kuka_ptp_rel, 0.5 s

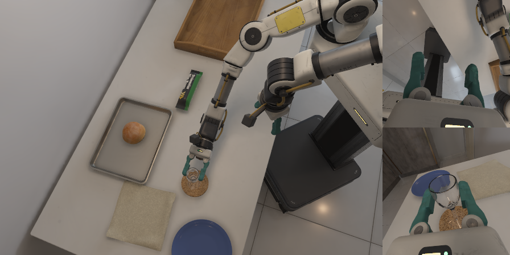R joints 29 112 54 57 73 37 12, 630 -22 115, 70 71 -10, 71 -70 0, 39. L joints -27 18 3 108 -1 54 30, 402 -12 361, 0 0 -100, 0 -100 0, 72. Torso joints 767. Camera 695 241 1104, -12 -39 -91, -91 42 -6

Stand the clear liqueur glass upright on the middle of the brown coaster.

R: PTP_REL {A1 -1.84, A2 1.46, A3 -0.47, A4 -3.65, A5 -0.79, A6 1.45, A7 1.69}
R: GRIP(31.7)
L: PTP_REL {A1 0.02, A2 0.05, A3 -0.01, A4 -0.05, A5 0.01, A6 0.01, A7 -0.02}
